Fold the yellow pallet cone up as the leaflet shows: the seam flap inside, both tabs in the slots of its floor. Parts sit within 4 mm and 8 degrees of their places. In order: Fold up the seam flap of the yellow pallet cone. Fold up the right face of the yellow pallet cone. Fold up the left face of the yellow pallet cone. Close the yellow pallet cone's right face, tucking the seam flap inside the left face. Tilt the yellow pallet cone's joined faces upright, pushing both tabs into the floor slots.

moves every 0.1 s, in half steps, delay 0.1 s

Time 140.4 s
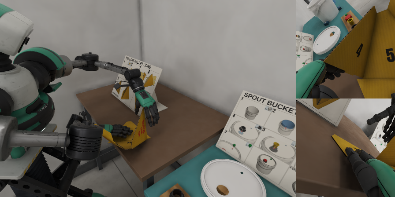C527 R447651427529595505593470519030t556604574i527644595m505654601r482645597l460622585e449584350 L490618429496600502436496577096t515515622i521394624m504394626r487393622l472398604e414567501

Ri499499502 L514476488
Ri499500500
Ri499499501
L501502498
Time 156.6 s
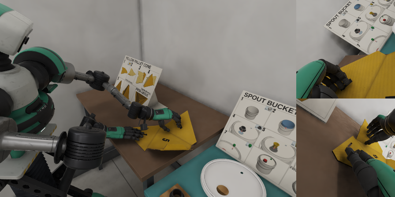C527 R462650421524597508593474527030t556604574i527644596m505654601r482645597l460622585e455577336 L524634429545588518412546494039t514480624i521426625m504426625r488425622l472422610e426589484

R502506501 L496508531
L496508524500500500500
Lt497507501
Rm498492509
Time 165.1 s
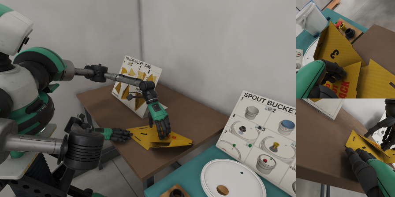C527 R447652420524597506594475523033t555604574i527647593m505658595r482646596l460622585e452584342 L503626419501600500455501589086t515504624i520402625m504403625r488403622l472402606e426578490

Ri500494507r500499500 L497388488500502500500
Ri500494507m499494508r500500498 L500396470500506500500i501500500
Ri500493508m499493509r500500498 L506410446502512501500
Rm499492509r500501497 L510436415506522502500
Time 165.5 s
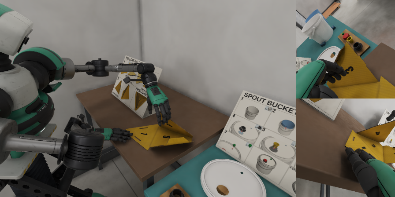C527 R447652420525597507594474522033t555604574i527646593m504658596r482646596l460622585e452584342 L503605412501600500459501591086t515504624i521402625m504403625r488403622l472402606e432572487

Ri500493509m499492510r500501496 L510458395508528501500i500501500e570480423
Ri500492509m499491511r499502495 L507470386509530499500e567478413
Ri500491510m499490512r499502494 L504470398507528499500e557478418
Ri500492509m499489513r500499501 L502482438504518500500
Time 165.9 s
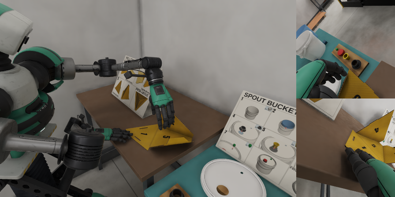C527 R447652420525597507594474523033t555604574i527646593m505658596r482648591l460622585e452583342 L504597391501600506478495597086t515504624i521403625m504403625r488403622l472402606e446568471

R503514499i500490511m499488513r500499503 L502494479
Ri500489512m499487514r501497505
Ri499488512m499486515r500498504
Ri499488512m499485515r500498503 L502502501
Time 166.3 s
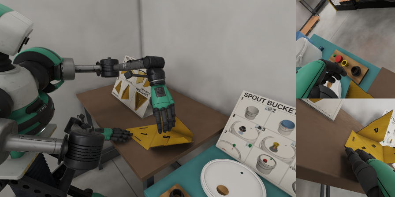C527 R447651420525597507594474522032t555604574i527645594m504657597r482646595l460622585e452583342 L504596388502600506481494598086t515504624i521403625m504403625r488403622l472402606e447567468

Ri500488512m499485515
Rm499485515 L504502500
Ri500488512m499484516r500499502
Ri499488512m499483517 L504502502
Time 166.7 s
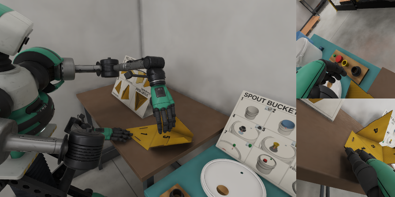C527 R447651420525597507594474522031t555604574i527645595m505656598r482646596l460622585e452583342 L504596388501600506481494598086t515504624i521403625m504403625r488403622l472402606e447567468

Ri499488513
Rm499485516
Ri499487513m499484516
R499516497i499488512m499483517 L508520492496500500500
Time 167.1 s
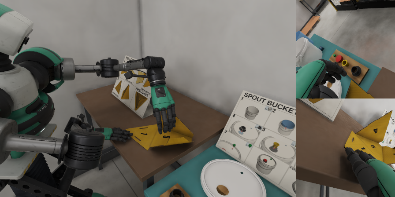C527 R447651420525596507594474522031t555604574i527645596m505656599r482646597l460622585e452583342 L504596388502600506481494598086t515504624i521403625m504403625r488403622l472402606e447567468

R501514498m499481518 L517548481491500501500
Ri499488512m499481518 L522572479490500502500
R499516497m499481518r500501498 L524576484494500504500
L521568507505500504500
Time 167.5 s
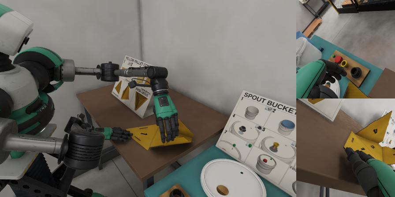C527 R447651420525596507594474522030t555604574i527643598m504654601r482645598l460622585e452583342 L508608384500600501481499598086t515504624i521403625m504403625r488403622l472402606e447574465

Rm499481517 L514556530516500504500
Ri499489510m499481517r500500499 L507524551518500503500
Rr500501498 L502484562
Rm499481517 L498460571e485476546
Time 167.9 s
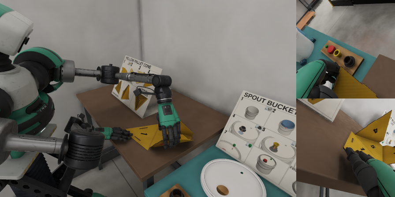C527 R448650420526596507594473523029t555604574i527642598m504654602r482643600l460622585e452583342 L509613393497599510481489598086t515504624i521403625m504403625r488403622l472402606e447574466

Ri499490509m499481517r500502497 L498460577
Rr500502496 L495472583498500499500
Ri499491508 L493490584494498500500
Rr500503495 L492506586489496500500
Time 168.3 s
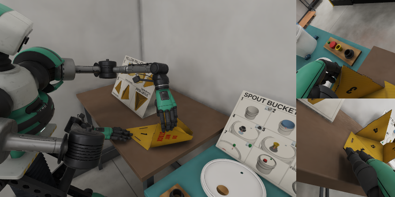C527 R448650420526596507594473522029t555604574i527642598m504654601r482643600l460622585e452583342 L508608412499600507480493598086t515504624i521403625m504403625r488402622l472402606e441571477

Rr500503495 L492520586487496499500
Rr500503495 L496522566489496500500
Ri499491509m499480517r500503495 L499514532496498500500r500501500
R497518497i500491509r500502497
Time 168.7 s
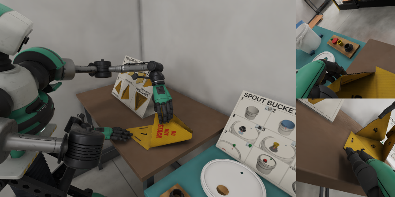C527 R447651421526596507594473522029t555604574i526642598m504654601r483644599l460622585e452583342 L506611422500600501478499598086t515504624i521403625m504403625r488401622l472402606e433574485

Rr500501498
Ri500492508
Rr500501499
Ri500493507r499502497 L503504508500502500500r500502500
